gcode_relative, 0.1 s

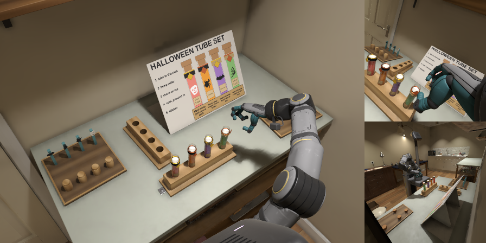R 374 -301 205, 19 39 -90, 96 11 26, 20, tips 14 16 91, 14 62 91, 5 36 62. Base. Camera -69 240 960, 55 -39 -74, -58 -82 0

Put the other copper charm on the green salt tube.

G91 G1 X-2.7 Y-0.4 Z-1.0 A2.9 B-3.9 C-2.5 S17.4
M100 (thumb) -0.5 -1.1 0.7
M100 (index) -0.5 -2.5 0.0
